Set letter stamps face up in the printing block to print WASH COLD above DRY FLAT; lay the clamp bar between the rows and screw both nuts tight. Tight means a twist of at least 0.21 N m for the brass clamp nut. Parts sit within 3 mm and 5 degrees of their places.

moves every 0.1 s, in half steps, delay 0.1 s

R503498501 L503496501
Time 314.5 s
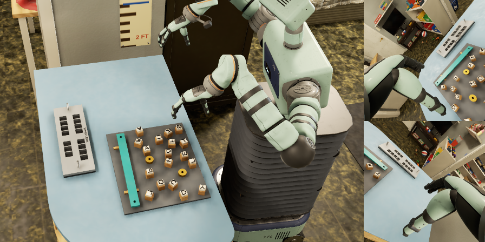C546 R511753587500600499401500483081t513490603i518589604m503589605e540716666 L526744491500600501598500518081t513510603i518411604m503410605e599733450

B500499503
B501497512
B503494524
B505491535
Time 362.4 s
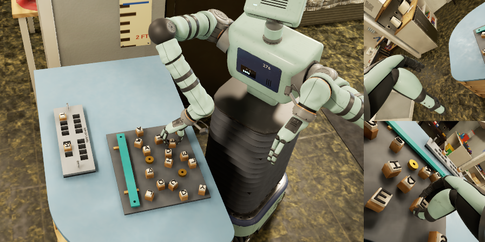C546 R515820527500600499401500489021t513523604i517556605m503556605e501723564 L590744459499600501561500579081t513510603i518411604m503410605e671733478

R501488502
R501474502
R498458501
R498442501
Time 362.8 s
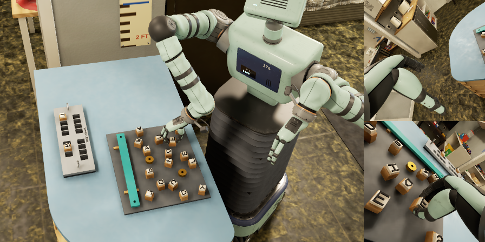C546 R515816526500600499401500489021t513523604i517556605m504556605e501722565 L590744459499600501561500579081t513510603i518411604m503410605e671733478

R480442502
R451456505502498499500
R429476508502496499500
R419490509500496500500
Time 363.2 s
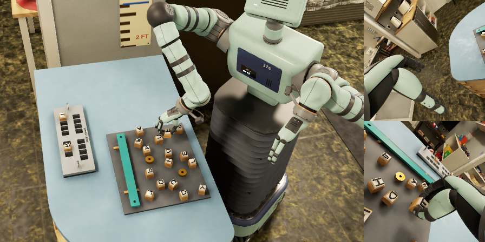C546 R508806527501600500401500488021t513523604i517556605m504556605e498714573 L590744459499600501562500579081t513510603i518411604m503410605e671733478

R414496508500494500500
R416498508501494502500
R417496510499496503500
R416496508498496501500
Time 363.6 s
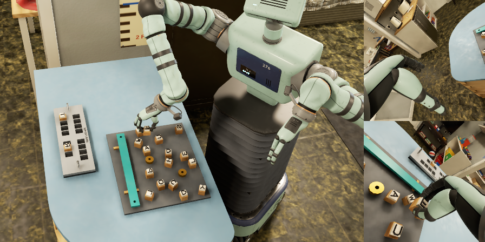C546 R489806528501600500401501484021t513523604i517556605m504556605e491714584 L590744459499600501561500579081t513510603i518411604m503410605e671733478

R416496508500496500500
R416498508501496502500
R420498505499494503500e473528534
R420496505
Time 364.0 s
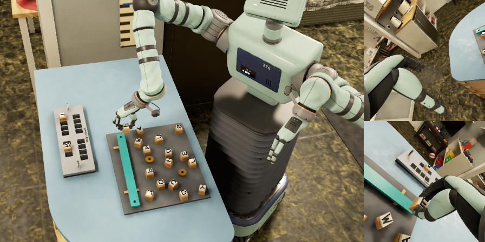C546 R470806529500600500402501481021t513523604i517556605m504556605e485716593 L590744459499600501561500579081t513510603i518411604m503410605e671733478

R418496507498496501500
R416498508498494501500
R414498508
R418498507500496500500
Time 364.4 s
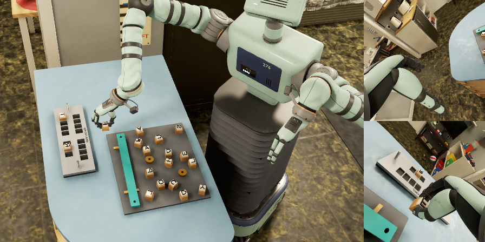C546 R454806530501600500403501477021t513523604i517556605m504556605e481721599 L590744460499600501562500579081t513510603i518411604m503410605e671732478

R420498505498494501500
R420498505499494503500
R420498505499496503500
R419496503498496501500
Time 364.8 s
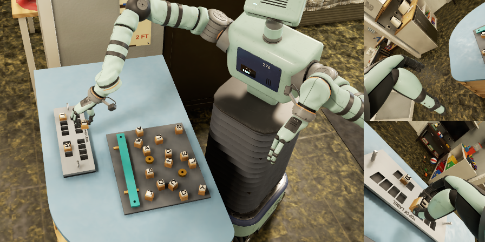C546 R432806531501600500404501473021t513523604i517556605m504556605e478727601 L590744460499600501561500579081t513510603i518411604m503410605e671732478

R425502501498496501500
R437512501499496503500
R461520502
R488526502
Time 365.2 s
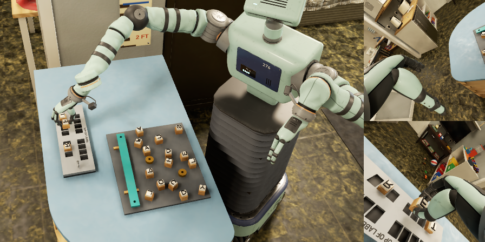C546 R417808532500600500404500471021t513523604i517556605m504556605e477734598 L590744460500600501561500579081t513510603i518411604m503410605e671732478

R501526502
R504520501500500500500
R504516501
R503512503
